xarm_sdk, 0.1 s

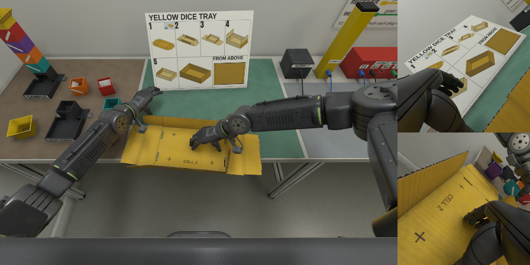R 443 -27 813, 1 1 -100, 10 100 1, 81, tips 13 -11 103, 17 88 105, 3 90 105, -10 90 102, -24 88 86. L 620 171 859, 50 -25 -83, -73 38 -56, 81, tips 13 11 103, 18 -89 104, 4 -90 106, -11 -90 102, -24 -88 86. Base. Head 0 57. Camera 122 0 1426, 54 0 -84, 0 -100 0
right.set_servo_cartesian([443.0, -27.0, 813.3, 179.1, 0.2, 174.5])
right.set_gripper_position(850)
right.move_thumb(13.1, -10.5, 103.2)
right.move_index(17.4, 87.8, 104.7)
right.move_middle(3.4, 90.1, 104.7)
right.move_ring(-10.3, 89.6, 102.2)
right.move_little(-23.9, 88.1, 85.6)
left.set_servo_cartesian([620.0, 170.7, 858.7, -146.0, 0.4, -117.3])
left.set_gripper_position(850)
left.move_thumb(13.0, 10.8, 103.2)
left.move_index(17.7, -89.0, 103.9)
left.move_middle(3.7, -89.6, 105.6)
left.move_ring(-10.5, -90.0, 102.1)
left.move_little(-23.7, -87.9, 85.7)
base.move(0.0, 0.0, 0.0)
head.move(0.0, 57.4)

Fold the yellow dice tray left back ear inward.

right.set_servo_cartesian([442.9, -27.4, 809.5, 179.9, 0.0, 174.5])
right.move_thumb(12.1, -10.7, 103.2)
right.move_index(17.4, 89.4, 104.5)
right.move_middle(2.6, 88.9, 105.6)
right.move_ring(-10.4, 89.7, 102.1)
right.move_little(-23.3, 88.1, 85.4)
left.set_servo_cartesian([620.5, 171.2, 858.4, -146.0, 0.3, -117.3])
left.set_gripper_position(845)
left.move_thumb(13.0, 10.4, 103.6)
left.move_index(17.7, -89.8, 103.7)
left.move_middle(3.4, -89.0, 105.6)
left.move_ring(-10.6, -90.1, 102.1)
base.move(0.1, 0.0, 0.0)
head.move(0.0, 57.3)
